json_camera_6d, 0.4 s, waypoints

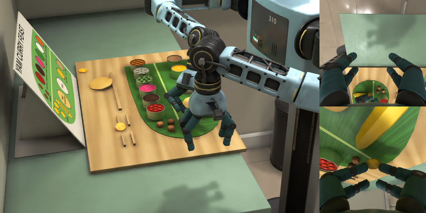R 68 29 1497, -24 96 12, 82 27 -50, 18, tips 19 -16 109, 19 18 110, -19 14 107, -19 -14 107. L 112 77 1266, 3 86 50, -98 13 -15, 69, tips 18 43 131, 19 -43 131, -19 -43 131, -19 42 131. Base. Camera 843, -3 -86 -51
{"right": {"position": [0.068, 0.029, 1.497], "rotation": [0.512, 0.019, 0.859, 0.825, 0.269, -0.497], "gripper": 0.018, "thumb": [0.019, -0.016, 0.109], "index": [0.019, 0.018, 0.110], "middle": [-0.019, 0.014, 0.107], "ring": [-0.019, -0.014, 0.107]}, "left": {"position": [0.112, 0.077, 1.266], "rotation": [0.196, 0.490, -0.850, -0.980, 0.126, -0.154], "gripper": 0.069, "thumb": [0.018, 0.043, 0.131], "index": [0.019, -0.043, 0.131], "middle": [-0.019, -0.043, 0.131], "ring": [-0.019, 0.042, 0.131]}, "base": [0.000, 0.000, 0.000]}

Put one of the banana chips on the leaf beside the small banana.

{"right": {"position": [0.070, 0.030, 1.498], "rotation": [0.506, 0.014, 0.862, 0.831, 0.259, -0.492], "gripper": 0.003, "thumb": [0.018, -0.013, 0.108], "index": [0.019, 0.014, 0.107], "middle": [-0.019, 0.014, 0.107], "ring": [-0.019, -0.014, 0.107]}, "left": {"position": [0.112, 0.077, 1.266], "rotation": [0.196, 0.488, -0.850, -0.980, 0.126, -0.154], "gripper": 0.070, "thumb": [0.018, 0.043, 0.131], "index": [0.019, -0.043, 0.131], "middle": [-0.019, -0.043, 0.131], "ring": [-0.019, 0.043, 0.131]}, "base": [0.000, 0.000, 0.000]}
